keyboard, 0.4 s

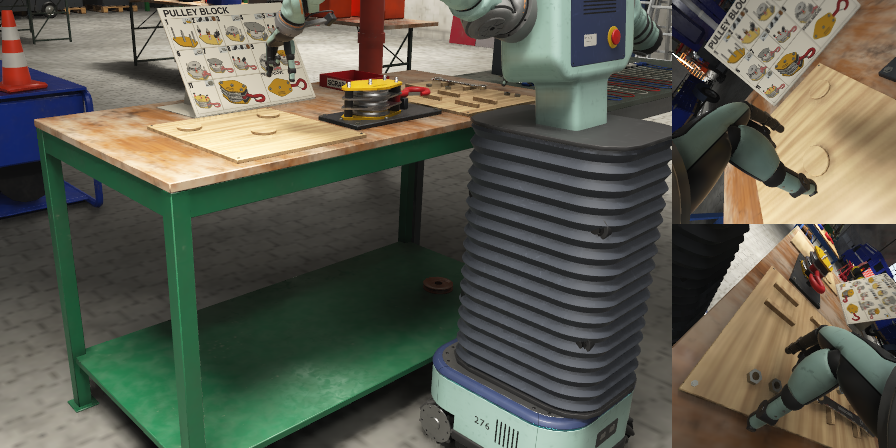R 539 346 2132, 0 100 0, -89 0 -46, 59, tips 12 -11 103, 13 85 105, 5 37 62. L -123 253 1619, 0 100 1, 67 0 -75, 48, tips 13 2 105, 12 -81 106, 5 -37 62. Base. Camera 1248, 0 35 94, 100 -1 0

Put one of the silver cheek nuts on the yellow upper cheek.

R> d3 f15 s5 q7 x20 thumb 0 16 -8 index 0 -16 -7 L> x1
